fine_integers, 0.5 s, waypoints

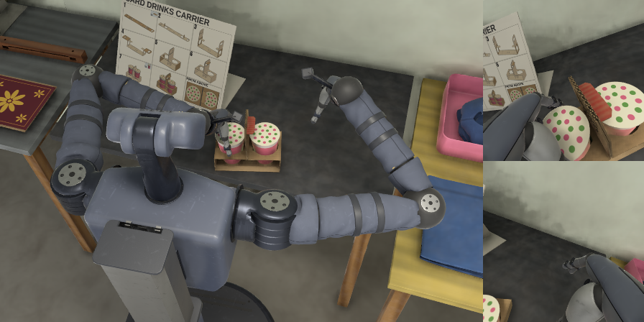R 506 -279 1025, 6 34 -94, 99 -17 0, 96, tips 15 -12 123, 24 106 124, 6 106 126, -10 40 66, -21 39 59. L 443 -30 903, 3 -28 -96, -99 -15 1, 96, tips 15 12 123, 24 -106 124, 7 -107 126, -10 -40 66, -21 -39 59. Base. Camera -484 -321 2104, 57 16 -81, 21 -98 -4
50594,-27876,102519,-22069,-18633,-3907,9600,1465,-1247,12283,2420,10559,12437,606,10595,12572,-992,3985,6587,-2123,3885,5947,44286,-3032,90307,22265,-19136,3050,9600,1482,1192,12295,2362,-10624,12407,658,-10667,12556,-1000,-3990,6607,-2110,-3943,5935,0,0,0

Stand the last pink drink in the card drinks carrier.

50597,-27888,102514,-22069,-18632,-3906,9600,1468,-1258,12325,2416,10559,12450,603,10612,12570,-997,3991,6605,-2101,3944,5878,44654,-594,97939,22290,-19063,3108,9600,1483,1223,12345,2371,-10675,12365,665,-10661,12561,-1005,-3981,6607,-2099,-3956,5901,0,-1,4
